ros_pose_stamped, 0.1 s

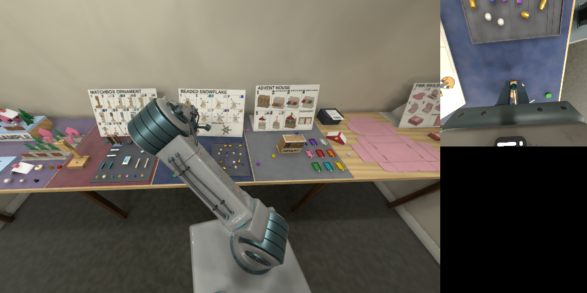R 557 164 103, 0 1 -100, -98 17 0, 12. Base. Camera 0 134 712, 65 -14 -75, -21 -98 0
pose: {position: {x: 0.5566, y: 0.1643, z: 0.1032}, orientation: {x: -0.642, y: 0.766, z: 0.004, w: 0.001}}
gripper: {position: 0.0125}
base: {forward: 0.0000, left: 0.0000, turn_left: 0.000}

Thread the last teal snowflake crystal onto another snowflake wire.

pose: {position: {x: 0.5596, y: 0.1781, z: 0.1031}, orientation: {x: -0.643, y: 0.766, z: 0.004, w: 0.001}}
gripper: {position: 0.0095}
base: {forward: 0.0002, left: 0.0000, turn_left: 0.000}
